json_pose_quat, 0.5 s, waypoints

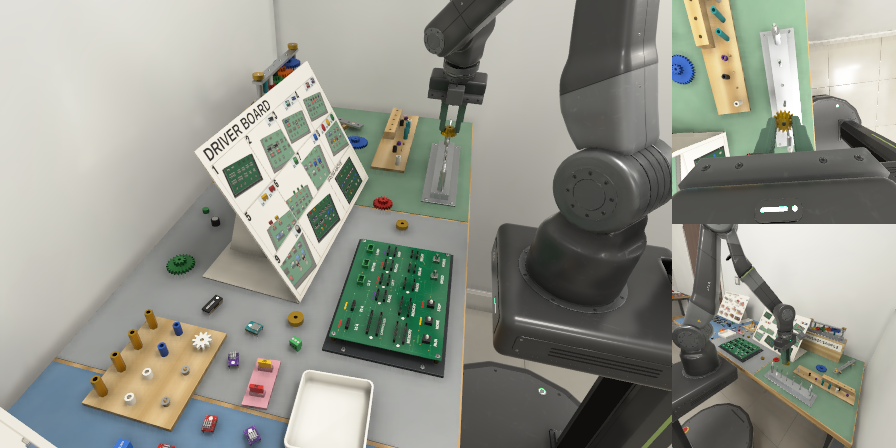R 289 -338 941, 0 -17 -99, -100 3 0, 22. Camera 305 602 1372, 20 -76 -62, -97 -26 1
{"arm": {"position": [0.289, -0.338, 0.941], "rotation": [0.059, 0.692, -0.717, 0.060], "gripper": 0.022}}

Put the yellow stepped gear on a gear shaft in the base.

{"arm": {"position": [0.286, -0.291, 0.914], "rotation": [0.056, 0.705, -0.704, 0.059], "gripper": 0.000}}
